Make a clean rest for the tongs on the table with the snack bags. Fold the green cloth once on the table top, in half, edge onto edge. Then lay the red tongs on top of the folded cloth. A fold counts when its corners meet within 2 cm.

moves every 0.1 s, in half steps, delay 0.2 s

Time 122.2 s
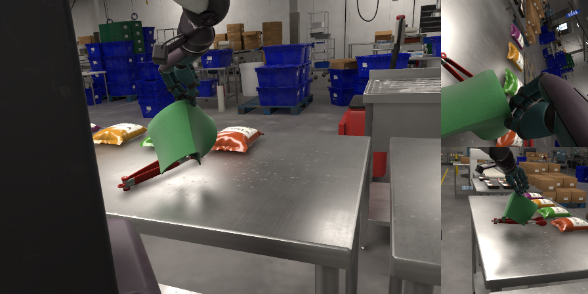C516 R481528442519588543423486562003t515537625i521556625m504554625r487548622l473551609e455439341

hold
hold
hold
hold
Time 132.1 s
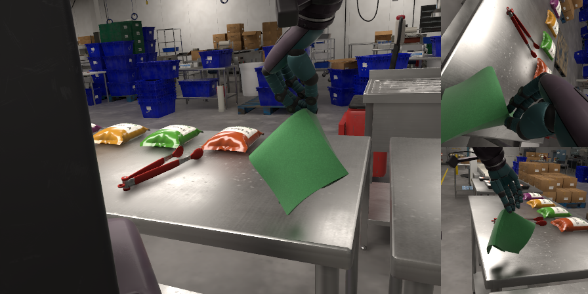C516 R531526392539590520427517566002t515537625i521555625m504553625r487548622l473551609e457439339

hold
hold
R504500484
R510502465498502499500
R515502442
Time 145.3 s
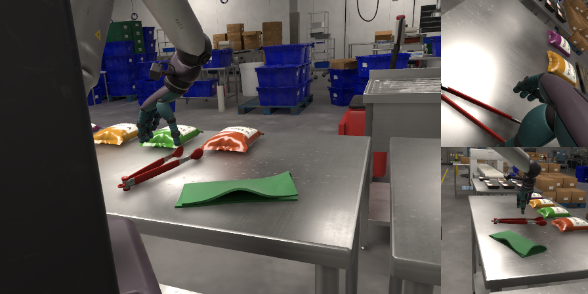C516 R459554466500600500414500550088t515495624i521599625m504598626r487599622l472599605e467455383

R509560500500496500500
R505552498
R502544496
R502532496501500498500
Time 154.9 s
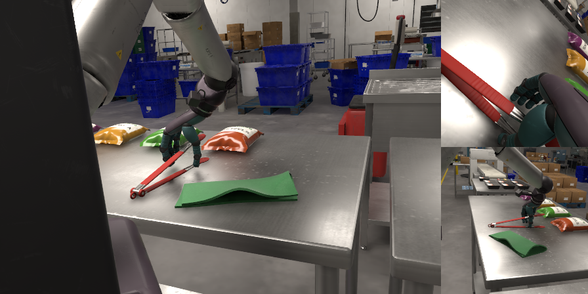C516 R471569467500600500406500533047t515514625i521576625m504577626r487577622l473579609e477466393

Rt501503499m500498499r500496500
Rt501513496i500490498m500493498
Rt501505499i500497500m500498500
Rt501515497i500494498m500496499
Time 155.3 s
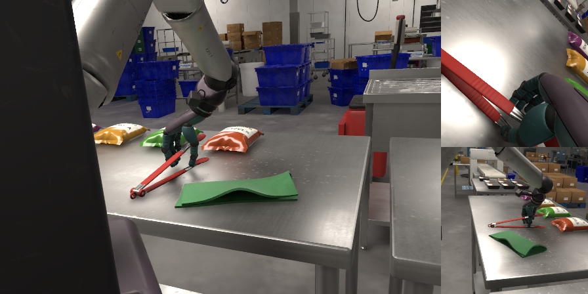C516 R471569467500600500406500533032t515523624i521569625m504570625r487571622l473572609e477466393

Rt500498501i500502500m500501500
Rt499494502i500504501m500502501
hold
Rm500501501
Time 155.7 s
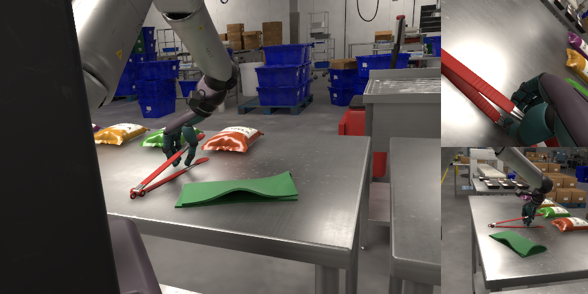C516 R471569467500600500406500533019t516532622i521565624m504567624r487570622l473572609e477466393

hold
Rt500499500
Rt500494500i500505500m500505500r500505500l500505500
Rt500483500i500517500m500516500r500513500l500516500
Rt500472500i500528500m500528500r500523501l500523498
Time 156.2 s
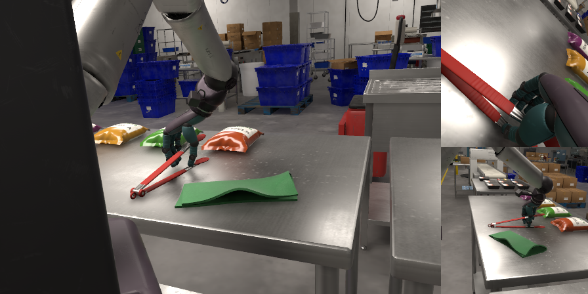C516 R471569467500600500406500533034t515522625i521571626m504572626r487572622l473575609e477466393

Rt500476500r500520501l500519497
Ri500513499r500516499
Rr500508499l500505498
R499494497
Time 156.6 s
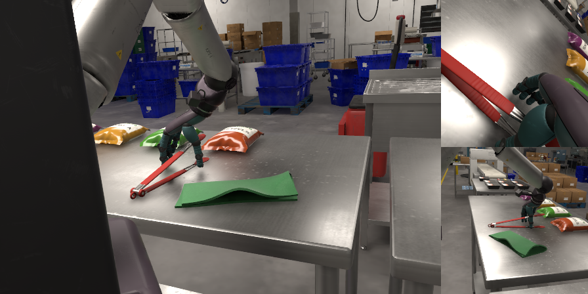C516 R471569467500600500406500533086t515496625i521597626m504597626r487595623l472596606e477466393

R499478497i500501500
R499460497
R499442497
R499434497
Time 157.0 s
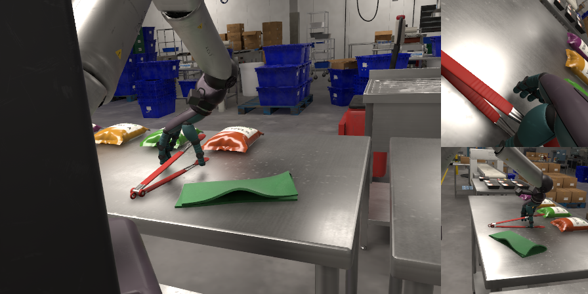C516 R471566467500600500406500533088t515495625i521599625m504598626r487599622l472599605e476465392

R501436498
R501446498
R501464498
hold
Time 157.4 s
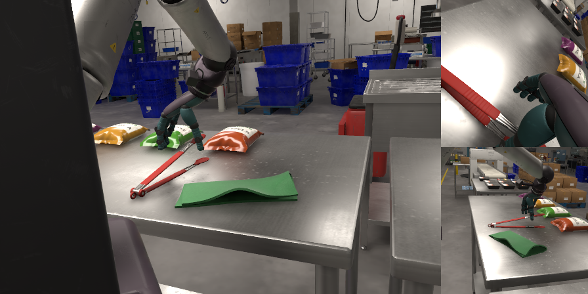C516 R471556467500600501406500533088t515495625i521599625m504598626r487599622l472599605e475461388

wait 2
R499498497
hold
R493502492500506500500e490494497
R484512480500518500500e483482484
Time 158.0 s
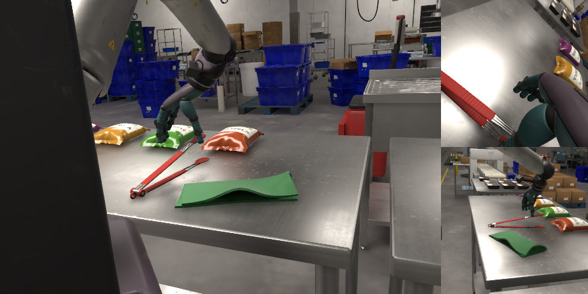C516 R471554467500600500406500533088t515495625i521599625m504598626r487599622l472599605e474460388

R474520468499528502500e479474475
R469528461499536502500
R473532465500532500500
R481536476
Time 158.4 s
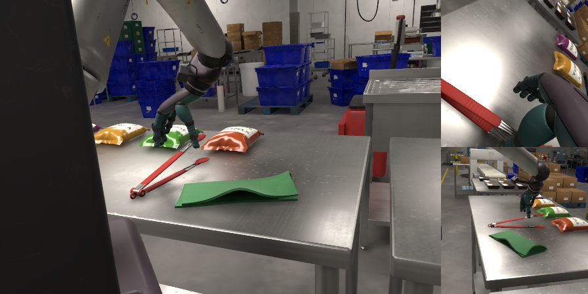C516 R468557463500600500411500545088t515495625i521599625m504598626r487599622l472599605e471457384

R485530490
R483518502
R478508511
R475502514
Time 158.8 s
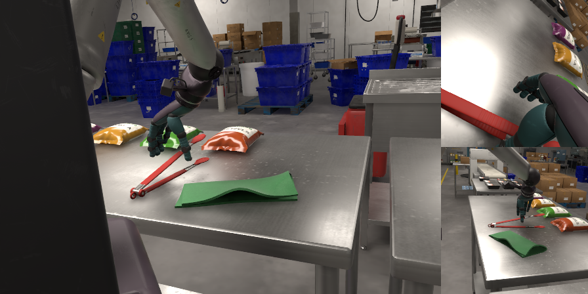C516 R465562461500600500415500553088t515495625i521599625m504598626r487599622l472599605e470456383

R472498514
R472498514
R474498515
R474498515
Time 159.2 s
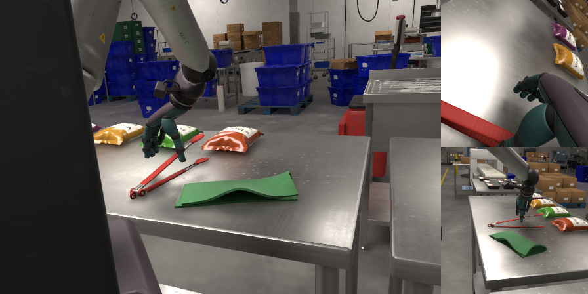C516 R460563463500600500415500553088t515495625i521599625m504598626r487599622l472599605e469457385

R475498514
R473498513
R483494507
R498486499
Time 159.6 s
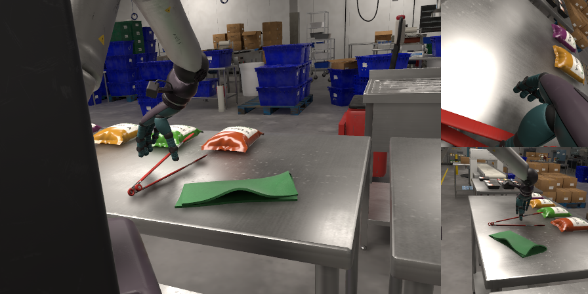C516 R456563466500600500415500553088t515495625i521599625m504598626r487599622l472599605e467457386

R517478489
R531470480
R534466475
R533468477
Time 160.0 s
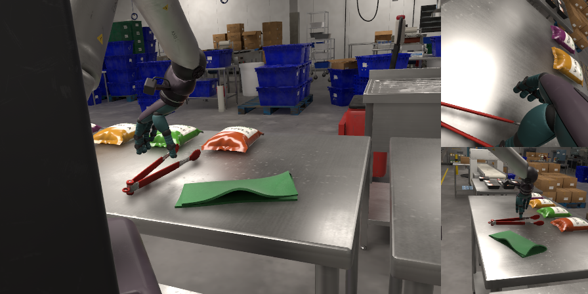C516 R457560465500600500415500553088t515495625i521599625m504598626r487599622l472599605e467456385

R526476482
R515486490
hold
hold
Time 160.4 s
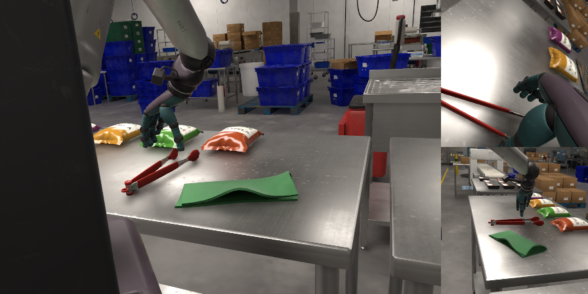C516 R462556462500600500415500553088t515495625i521599625m504598626r487599622l472599605e468454381

hold
R498514492500488500500
R494532486500476500500
R494548486500474500500
R495554488502480501500
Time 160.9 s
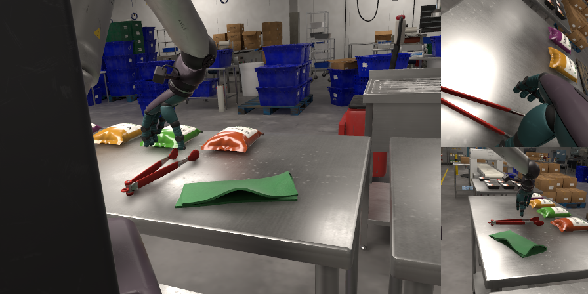C516 R461557462500600500412500548088t515495625i521599625m504598626r487599622l472599605e469455382

R498548492
R498542495
R499532497
R499524497
